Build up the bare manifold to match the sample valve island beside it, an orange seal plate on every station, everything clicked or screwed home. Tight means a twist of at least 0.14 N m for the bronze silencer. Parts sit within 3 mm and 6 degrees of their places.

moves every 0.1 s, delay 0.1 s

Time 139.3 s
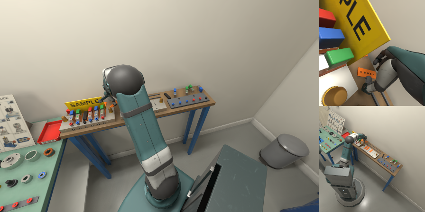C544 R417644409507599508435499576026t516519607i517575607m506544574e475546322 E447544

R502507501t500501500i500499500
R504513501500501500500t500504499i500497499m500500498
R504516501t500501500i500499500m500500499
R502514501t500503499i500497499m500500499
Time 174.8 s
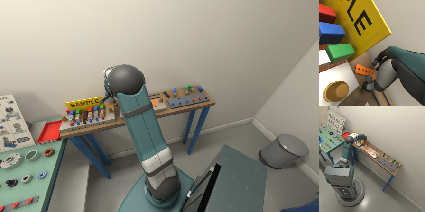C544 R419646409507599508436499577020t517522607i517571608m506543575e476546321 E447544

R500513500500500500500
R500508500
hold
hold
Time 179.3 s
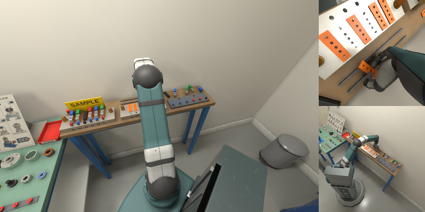C544 R479642429552577537424562479010t517529607i519563608m506545563e489553337 E447544

R499507498506510504500
R499506499t500505498i500494497
R499504500t500502499i500498499
Rt500499500i500501500
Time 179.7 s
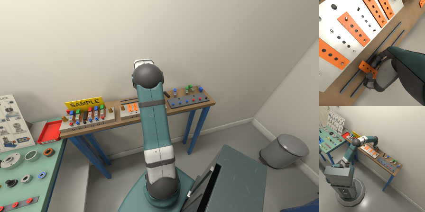C544 R479645428554576536420560492010t517529607i518563608m506545563e489552335 E447544

Rt500497500i501503500
Rt499494500i500506500
Rt499493500i499509500m500499505
Ri498509500m500498507
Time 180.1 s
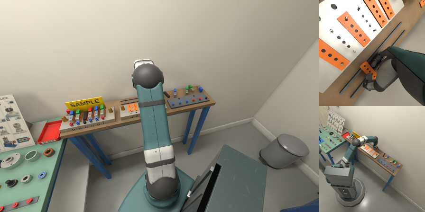C544 R479645428554576536420560492016t517524607i519566608m506545563e489552335 E447544

R500500500500500500500t500498499i498508500m500499508
Ri498506500m500500506
Rm500501504
hold
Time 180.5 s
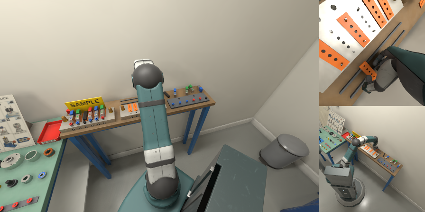C544 R479645428554576536420560492022t517521606i517573607m506543572e489552335 E447544

hold
R501501501m500500501
R501500501
R502499501
R502498500i499501501
R501497500
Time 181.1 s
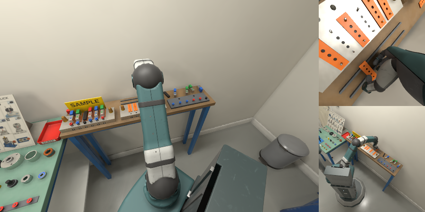C544 R479644428554576536420560492023t517521606i516575607m506544574e489552335 E447544

R501494500i500498500
R500491500
R500486500i500498499
R500484500
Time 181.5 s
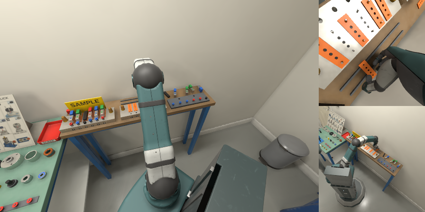C544 R479642428554576536420560492023t517521606i516574608m506544574e490551334 E447544

R501489500i500499500
hold
hold
R500500500
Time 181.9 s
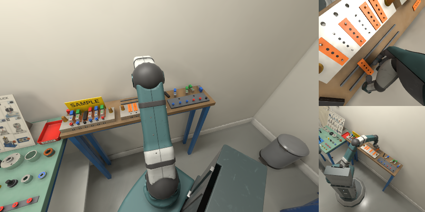C544 R479638428554576536420560492022t517521606i517573608m506544574e490550333 E447544

R500498500
R500490500
R500483500
R500486500
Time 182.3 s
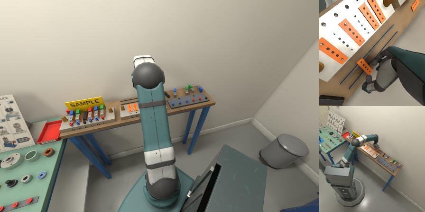C544 R479635428554576536420560492022t517521606i517572608m506544574e490550332 E447544

hold
R500500500
hold
hold
Rt513507503i500507503m499500506
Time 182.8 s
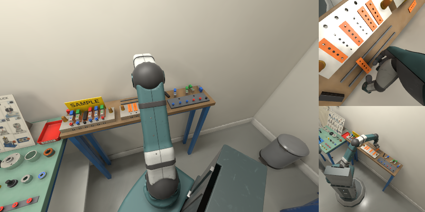C544 R479633428554576536420560492022t517521606i517572608m506544574e490549332 E447544

Rt537525501i501528509m498510532
Rt548544490i505553501m497553551
Rt537558475i507555490m498598528
Rt508559466i508536486m500598494
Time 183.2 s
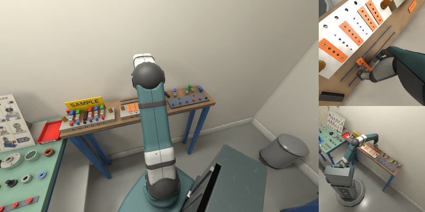C544 R479633428554576536420560492021t552542609i517602617m504555609e490549332 E447544

Rt490543474i506518488
Rt489521485m501511492
Rt494504499i502499501m500490507
Rt495492511i503491508m500445521
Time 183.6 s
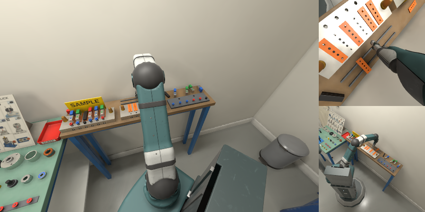C544 R479633428554576536420560492028t561602574i526640600m504650606e490549332 E447544

Rt489485517i503479516m501404493
Rt479481516i502475517m501408453
Rt478484510m499448439
Rt484492504i500490505
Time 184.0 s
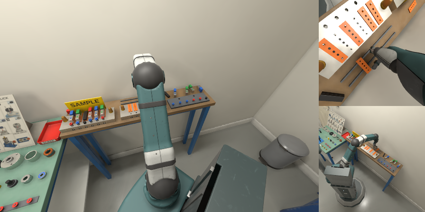C544 R479633428554576536420560492000t548588591i529621615m505552605e490549332 E447544

Rt493498499i500495502
Rt499497501m500501496
R499499500t500497501
R496493499500501500500t500497501
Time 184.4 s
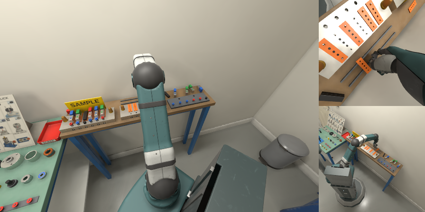C544 R479633428554576536420560492000t532581594i529610621m505540565e490549332 E447544

R491487497499503501500t500499500
R479491492498506502500
R466498487497509503500
R452503483495513504500
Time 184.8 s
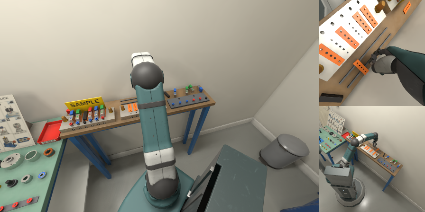C544 R474629426554577533419559495000t533578595i529610621m505541564e489549331 E447544

R443504479494516504500
R437504477494517504500
R434503476494518503500
R432503475493518502500
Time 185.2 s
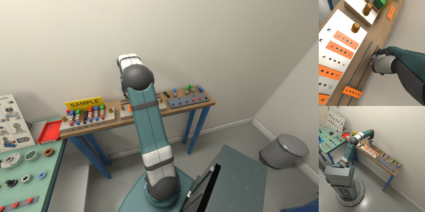C544 R453631418554582515416554508000t533578595i529610621m505541564e481551331 E447544

R432503475493519502500
R432503474494519501500
R433502475495518500500
R439502477496516500500
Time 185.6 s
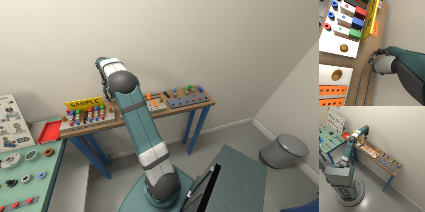C544 R424632407553584492419553525000t533578595i529610621m505541564e468557333 E447544

R448502480496514500500
R461501485497511499500
R473501490498508499500
R486500495
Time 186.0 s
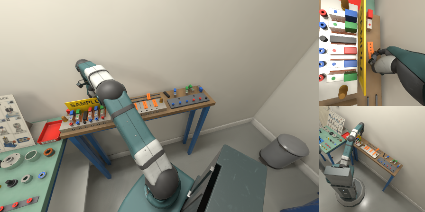C544 R402633398551583477426556538000t533578595i529610621m505541564e456567335 E447544

hold
hold
hold
R500510500500501500500
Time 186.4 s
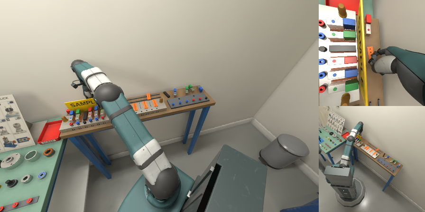C544 R399633397550583474428556540000t533578595i529610621m505541564e454570335 E447544

R502518501501501501500
R510515503501502501500
R519505504500503500500
R525501505500504500500
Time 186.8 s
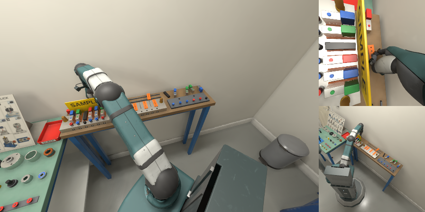C544 R401637397549583474428555542000t533578595i529610621m505541564e455568335 E447544

R527501506500504500500
R527501505499504499500i499500500
R527501506499504499500
R526501506499505500500
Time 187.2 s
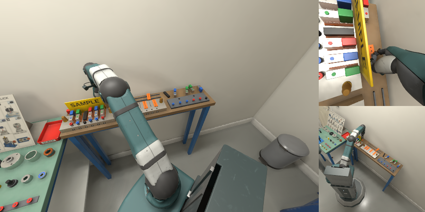C544 R411637399547583471431555546000t533578595i529610621m505541564e461563334 E447544

R527501506499505500500
R526501505499505500500
R526501505499504500500i499500500
R524501505499504500500
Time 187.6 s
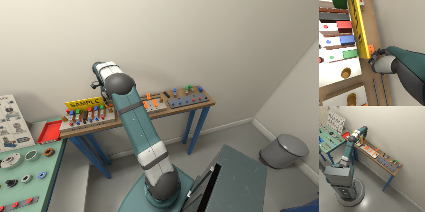C544 R422637401545583468434555551000t533578595i529610621m505541564e466559334 E447544

R521501505499504500500
R513501503
R505500501
R500492500
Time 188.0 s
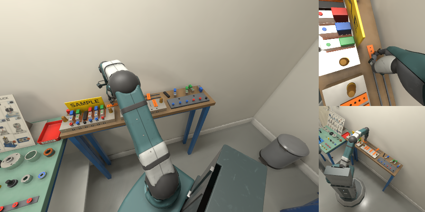C544 R429637402544583466436555554000t533578595i529610621m505541564e470556333 E447544

R498484500i499501501
R498485500500500500500i500500501
Ri501499500
hold
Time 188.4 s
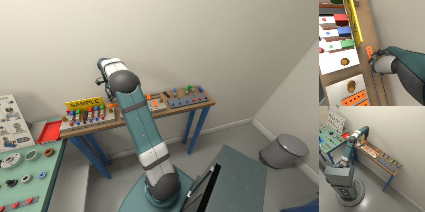C544 R428633402544583466437556554000t533578595i528610622m505541564e471556333 E447544

hold
R499486500
R496473499500497500500
R486469497501490500500
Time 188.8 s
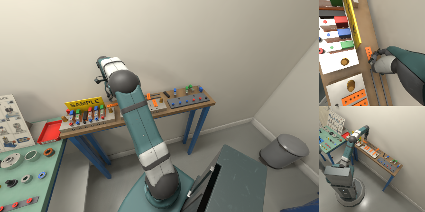C544 R428629402544583466436556553000t533578595i529609621m505541564e471556332 E447544

R473474495503481501500
R459485494504473501500
R449494492505467501500
R441500491506463501500
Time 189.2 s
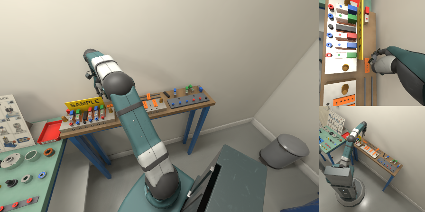C544 R415620401551585485422553534000t533578595i529609621m505541564e466557331 E447544

R437501490507461501500
R436501490507462501500
R437501490507464501500
R445504491507469501500
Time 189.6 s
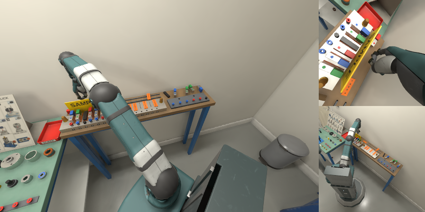C544 R389620399548585522414551493000t533578595i529609621m505541564e453566331 E447544

R457508492506476501500
R474514495503486501500
R488518498501494500500
R497513500
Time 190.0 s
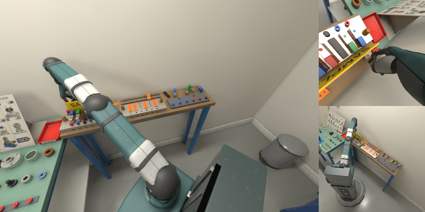C544 R373624397539583540419552471000t533578595i529609621m505541564e442579331 E447544

R500506500
hold
hold
R498509501501500501500
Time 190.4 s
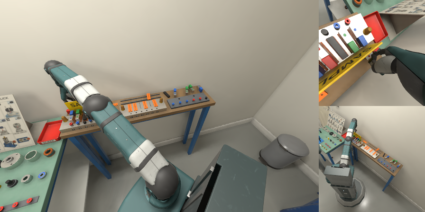C544 R373627397539583540420552471000t533578595i529609621m505541564e442579331 E447544

R499517502
R509514504500501500500
R520505506500503500500
R528502508500504500500
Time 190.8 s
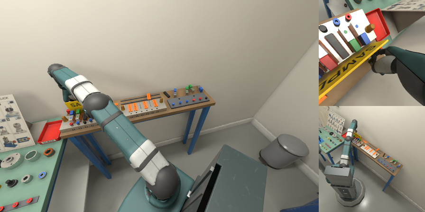C544 R375631398538583541419551472000t533578595i528611621m505541564e443577331 E447544

R530502509500504500500
R530502510500504499500
R530502510500504499500
R530502510500504499500
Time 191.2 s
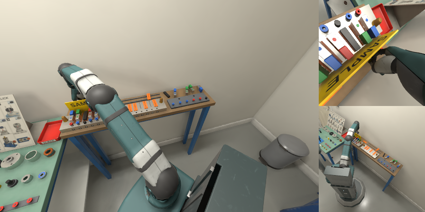C544 R386631401540583539417551477000t533578595i528611621m505541564e450567330 E447544

R531502510500504499500i501498501
R531502511499504499500i501497501
R531502511499504499500i501497502
R529502510500504499500i501497502
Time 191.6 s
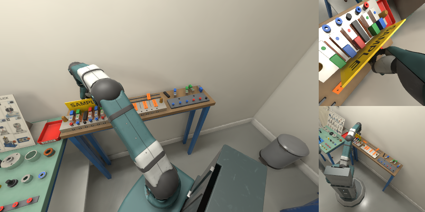C544 R397631404543583536416551482000t533578595i529611621m505541564e457561329 E447544

R526502509500504499500
R518503507i501496501
R509501505i500496501
R503493503
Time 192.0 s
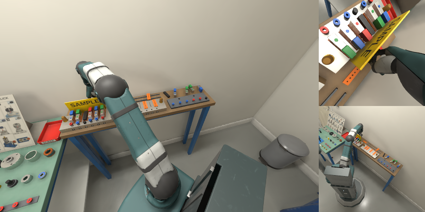C544 R404631405544583534415551486000t533578595i529610622m505541564e461558328 E447544

R501485503i500499500
R500486501500500500500i500501499
Ri500502499
Ri500502499
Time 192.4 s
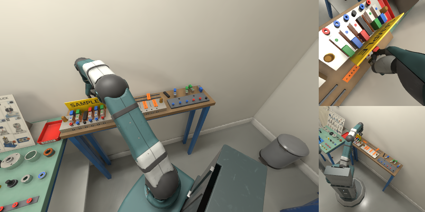C544 R405627406544583534415551486000t533578595i529608622m505541564e462557328 E447544

R501500501
Ri500501500
hold
Rt500498502i499500500
Rt499485515i496499501m501500501
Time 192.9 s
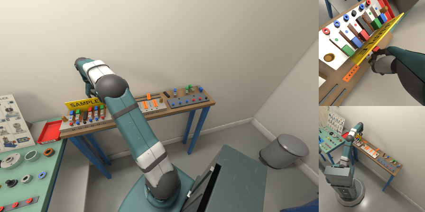C544 R405627406544583534415551486000t533578595i529610621m505541564e462557328 E447544

Rt493453531i491498502m501501505
Rt488426528i489496502m501502507
Rt486428513m500501506
Rt488451499i495497501m500502505
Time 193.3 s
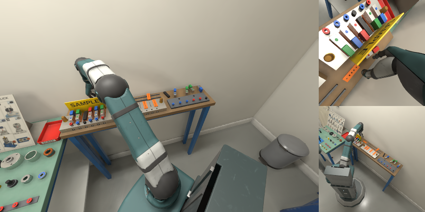C544 R405627406544583534415551486036t525523628i519607623m506542570e462557328 E447544

Rt493476495m500502504
hold
hold
R500487500500501500500t499514501i499489502
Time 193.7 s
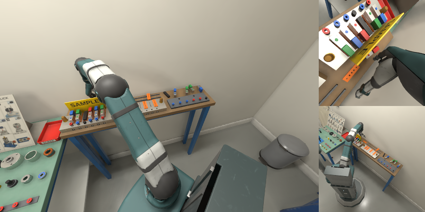C544 R405627406544583534415551485071t516488623i516606624m506544574e462557328 E447544

R501474500500504501500t499517500
R505469502502514506500t500515497i500487500
R510473503503526511500t500510491i500489493
R514483504503536516500t501512484i500489489
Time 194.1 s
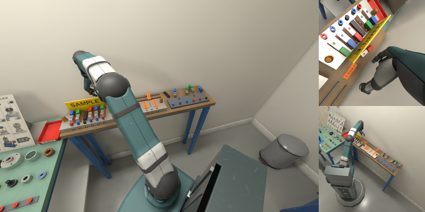C544 R406617406544585529411546498047t515505622i515591625m506544574e464555327 E447544

R516493505502541520500t501510486i501489484
R517499505502543523500t501511491i501490488
R517501504501542524500i501490493
R516508503500538524500i500498498
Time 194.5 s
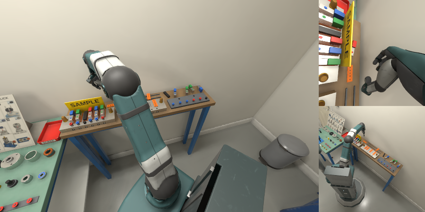C544 R412615407528596509417519552026t517519607i516576608m506544575e473547320 E447544

R514517504500533523500t500503500i501496500
R510531503500521516500
R506542501500510508500
R502549501t500500499i500498499m500500499
